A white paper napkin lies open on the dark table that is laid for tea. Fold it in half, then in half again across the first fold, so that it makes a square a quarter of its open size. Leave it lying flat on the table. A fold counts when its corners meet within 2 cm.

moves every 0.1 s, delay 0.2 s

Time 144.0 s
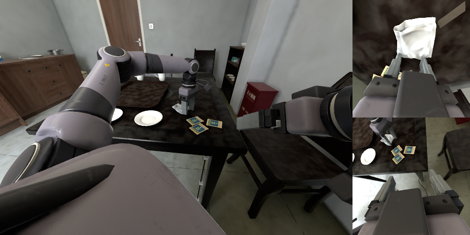C533 R550539308489567574599512504094e600511210 L517576386501600499563501577051e456513347

L501506502
L501506503499500500504
hold
L501505502
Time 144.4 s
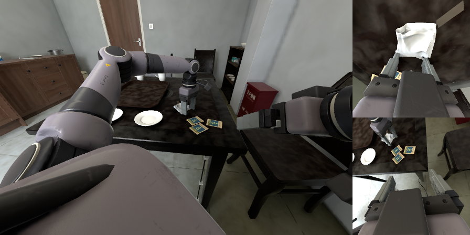C533 R550539308489567574599512504094e600511210 L517576386501600499563500577063e457513347

L501505502
hold
hold
hold
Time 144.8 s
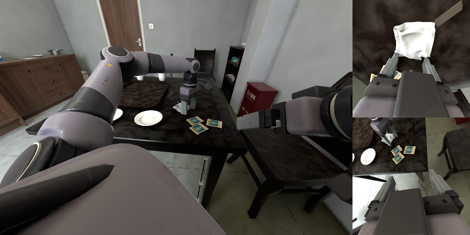C534 R550539308489567574599512504094e600511210 L518576387501600498563501577066e458513347

hold
L500497501
L499488501500503499497
L498476503500513499500
L495471506500524499500
L495479509501531500500
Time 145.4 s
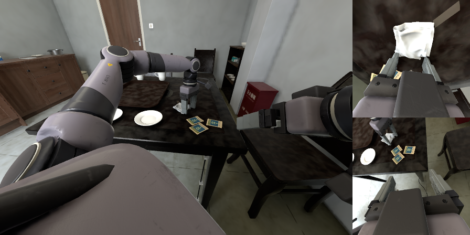C534 R550539308489567574599512504094e600511210 L518574387501600498564501577066e458512346

L494489512503534500500
L494495513503536500500
L494497514503536500500
L494499515503536500500
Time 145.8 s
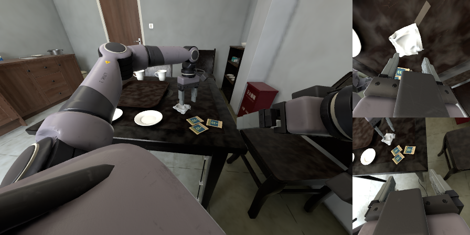C534 R550539308489567574599512504094e600511210 L516565390501600499589500545063e458510346

L494499516504536500497
L493499517504537500500
L494500516504534500500
L496500511502522500500
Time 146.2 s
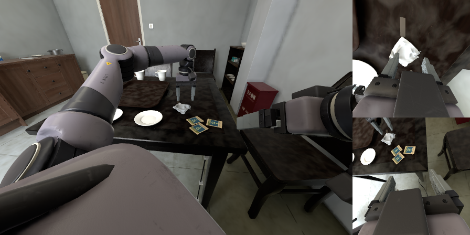C534 R550539308489567574599512504094e600511210 L513564397501600503600499494063e459512346

hold
hold
hold
hold
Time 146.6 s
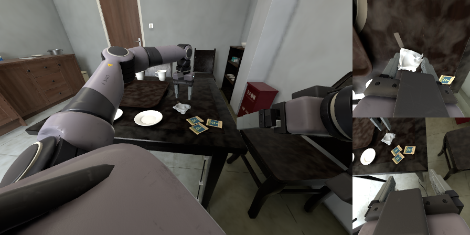C534 R550539308489567574599512504094e600511210 L511564401503600505593499463060e459513347

L505501495499486500480
L510501490498471500500
L512501488498464501500
L512501488498463500500
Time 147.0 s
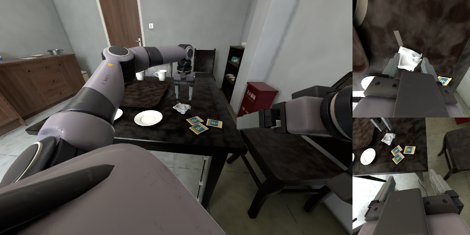C534 R550539308489567574599512504094e600511210 L513564400502600504597499475060e460512346

L512501488498463500500
L511501489498463500500
L510502490498463500500
L508504492498464500500
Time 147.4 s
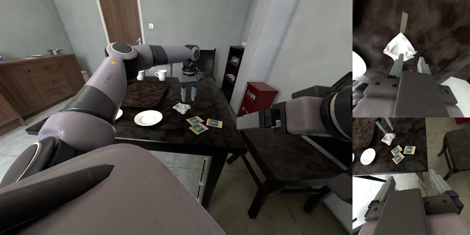C534 R550539308489567574599512504094e600511210 L518564395500600502596499528040e463510346

L508508493498466500500
L506511494499470500500
L503509496499481500500
hold
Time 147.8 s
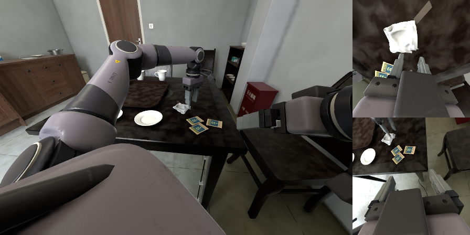C534 R550539308489567574599512504094e600511210 L521567391499600500570501571040e465509345

L500500500500499500500
L500500500
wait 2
L493494501503515495497
L485489501506531491500
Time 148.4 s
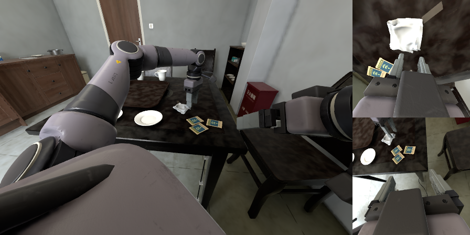C534 R550539308489567574599512504094e600511210 L522568391499600500562501579040e466509345

L480486501507538489500
L481488501506538489500
L481492501504538488500
L479496502503538486500
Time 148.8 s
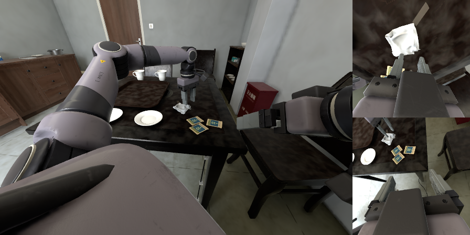C534 R550539308489567574599512504094e600511210 L517565391510599505585489552038e453510345

L479499503501538484500
L478501503499538483497
L479504503498537484500
L480505503498534484500
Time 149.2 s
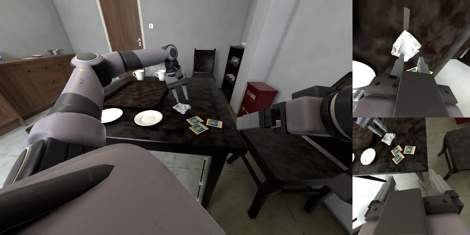C534 R550539308489567574599512504094e600511210 L508562392531595498595469501037e438518344

L487503502499522489500
L495501500500509496500
hold
L500500500
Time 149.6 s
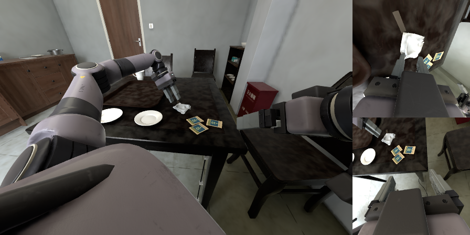C534 R550539308489567574599512504094e600511210 L500564393545586477578449462034e436522345

hold
hold
L499509499
L498517498501500500500
L497521499
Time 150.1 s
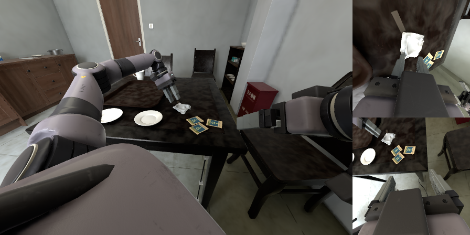C534 R550539308489567574599512504094e600511210 L500564393545586477577450461034e436522345

L499516500
L500511500e500497500
L500506500
hold
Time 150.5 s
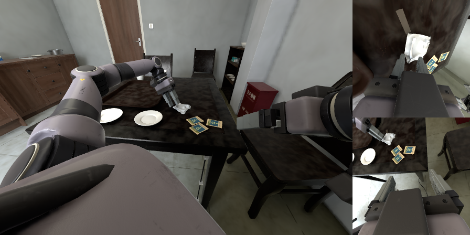C534 R550539308489567574599512504094e600511210 L500571393545587478577450461034e434525345

hold
L500500500500500501484
hold
L500500500500500500500
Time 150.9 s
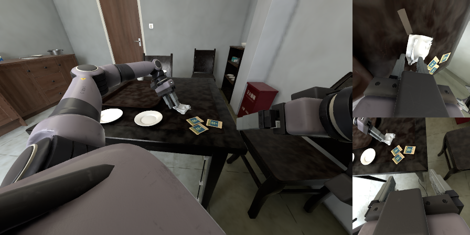C534 R550539308489567574599512504094e600511210 L499573393545587478577450461034e434524345

hold
hold
hold
L500500500500500500489
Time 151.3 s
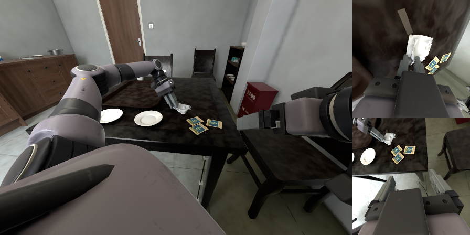C534 R550539308489567574599512504094e600511210 L499573393544587478577450461018e435524345

hold
L500500500500500500497
hold
hold
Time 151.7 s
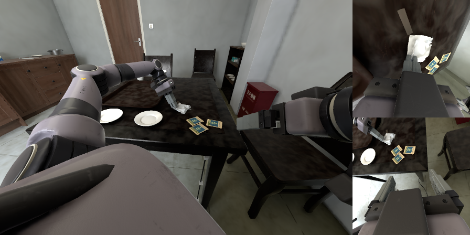C534 R550539308489567574599512504094e600511210 L499573393544587478577450461005e435524345

hold
L500499500
L500494500
L500488500
L500478500
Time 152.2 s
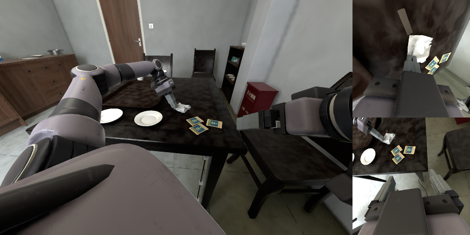C534 R550539308489567574599512504094e600511210 L499572393544587478577450461002e435524345

L500471500
L500470499
L500476499
L500486500
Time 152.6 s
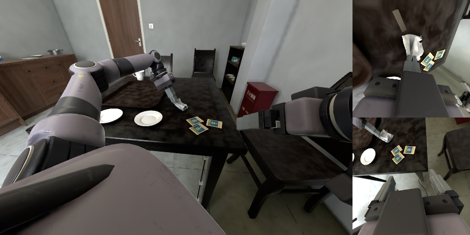C534 R550539308489567574599512504094e600511210 L499563393545587478577450460002e435521344

hold
hold
L500500500
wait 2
R500502504506499500496 L506484497502513503500
R499503508512498500492 L512468493505526507500
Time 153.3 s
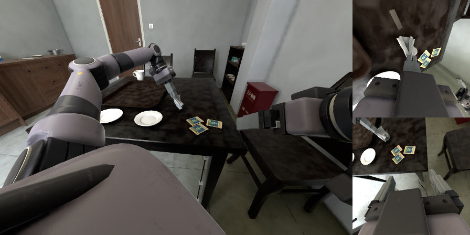C534 R550539308489567574599512504094e600511210 L500558392545587478577450461002e436519344

R499504510514498500500 L519463487508534508500
R498504510514498500488 L521469483509536506500
R497504510514498500500 L523477478510537504500
R498504510515497500495 L526481474511537503500
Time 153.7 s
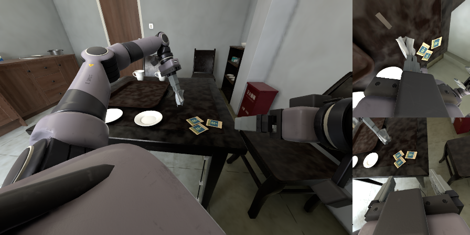C534 R550540310488557582599512507094e602515209 L504547390530591472565458436002e449511345

R498503510515497500500 L526483473512537503500
R499504510514498500496 L526483472512537503500
R498504510514498500500 L527483471512538503500
R497503509514498499496 L527484472511537502500
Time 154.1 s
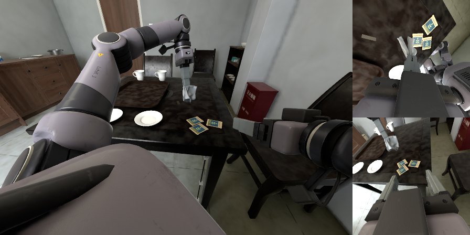C534 R549542315484538591599509513077e604525209 L514539380510596475523473407002e459504343

R498504510515498500500 L526488474510537499500
R498504510515497500496e496550501 L523490476509538496500
R497504511515497500500e487567503 L521493479508538494500
R497503511515498500495e474583503 L521494479507538493500
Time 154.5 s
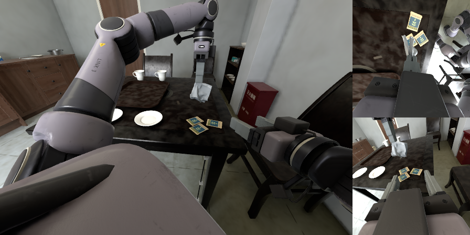C534 R548543319482519596598506517069e605540211 L525532368498599489471489405002e466497339

R498504510514498500500e463583502 L520495480506538493500
R500504509514498499500e462566500 L520495480506539493500
R501503506e475536499 L520495480507538493500
R501501502504500500500e490512500 L518496481506535493500
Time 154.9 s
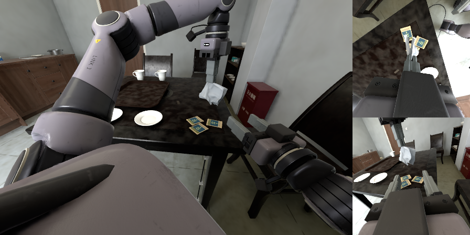C534 R547544323478499598597502522060e595570212 L534529359504600500424503435002e466495338

L511497488504522495500
L504499496501509498500
hold
L500500500
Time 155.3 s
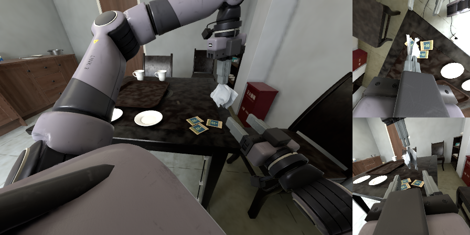C534 R548545325477491597597500523060e589579212 L541528352514599504404514476002e465496338

hold
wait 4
L501501495500487500500
L502502491500473500500
L503503489500467500500
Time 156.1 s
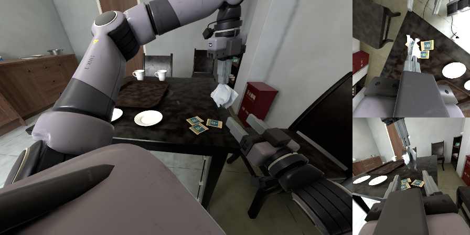C534 R548545325477491597597500523060e589579211 L541528352514599503404514478002e466496338

L502503490500467501500
L502503490499467501500
L503503489499467500500
L503503490500467500500
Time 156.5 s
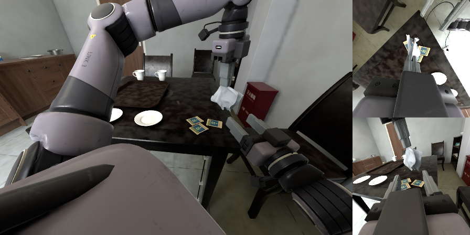C534 R548545325477491597597500523060e589579211 L542529348511599509421514440002e466492336

L502503490500469500500e507494494
L501501494500480500500
L500501498
hold
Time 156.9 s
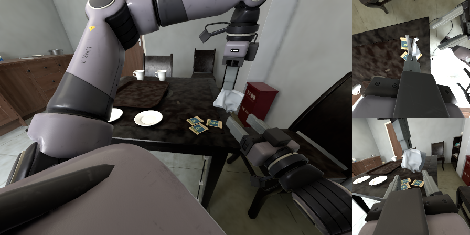C534 R548545325477491597597500523060e589579212 L543530343506599513457514411002e469488332

hold
hold
L500501501499485500500
L499502501499470500500e505498498
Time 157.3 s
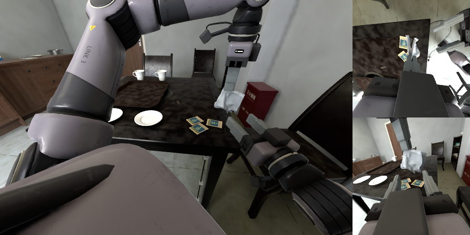C534 R548545325477491597597500523060e589579212 L543530343505599513463514408002e469488332

R500500500 L499503501499464500500e507502501
L499503501499464499500e507507505
L499503501498464500500e508509506
L499503501498463500500e508509506
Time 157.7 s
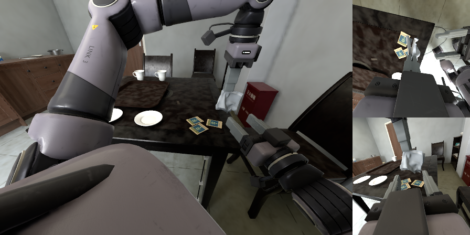C534 R548545325477491597597500523060e589579212 L543531343501599513495513401002e471488332

L500503501499464500500e507509505
L500503501499466500500e506508504
L499502501499478500500
hold
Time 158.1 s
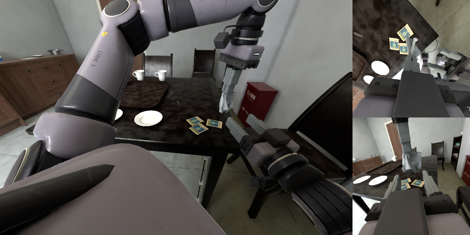C534 R548545325477491597597500523060e589579211 L543532343495599510545511411002e474492334

hold
hold
hold
hold
hold
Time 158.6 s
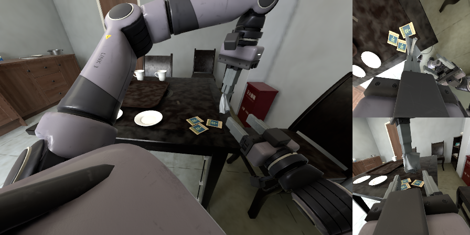C534 R548545325477491597597500523060e589579211 L543533344494599508561510422002e475493335

L500501501500485499500
L499503501500471498500
L499504501499465498500
L499504502499464497500e498501501
L499504502499464497500e497501501
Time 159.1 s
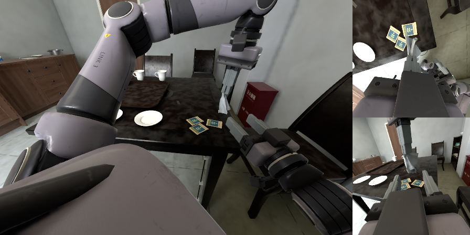C534 R548545325477491597597500523060e589579211 L542534344493600506580509441002e475492334

L498504502499464498500e496500501
L498504502499464498500
L499503502499466498500
L499502501499478498500
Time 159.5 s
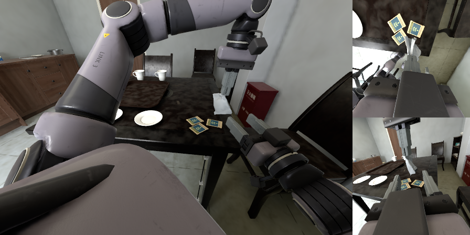C534 R548545325477491597597500523060e589579212 L542535345495600502599505488002e474492335

L500501500500492499500
hold
hold
hold
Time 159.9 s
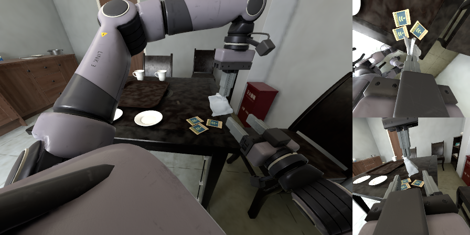C534 R548545325477491597597500523060e589579211 L541536345497600500599503514002e472492334

hold
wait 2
L490503514500506494500
L480506527500512488500
L474508535499516484500
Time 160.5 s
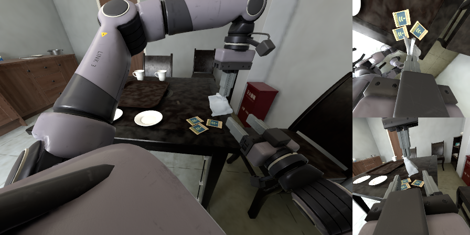C534 R548545325477491597597500523060e589579211 L541536346497600500599503513002e472492334

L475508534499516485500
L476509533499514486500
L477510534499513486500
L478512534498511486500
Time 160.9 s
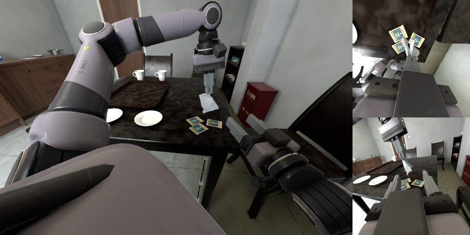C534 R548545325477491597597500523060e589579211 L531539360518598497598482491002e455500341

L479513534497510486500
L479513534496509486500
L478513534496509486500
L479514533497509486500
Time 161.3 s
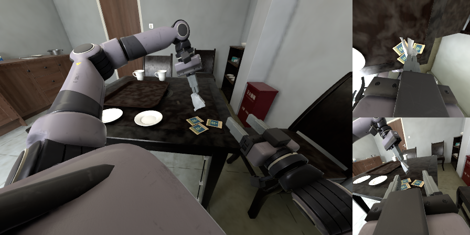C534 R548545325477491597597500523060e589579211 L522544374537592489590462477002e442511343

L480515532497509486500
L483515524497508488500
L486517516497507490500
L490517508497506492500
